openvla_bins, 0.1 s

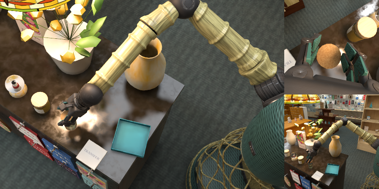R -326 89 1492, -59 39 71, -13 -91 40, 61. Camera 1541, 7 -41 -91

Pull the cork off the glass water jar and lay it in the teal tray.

134 128 125 128 128 127 114
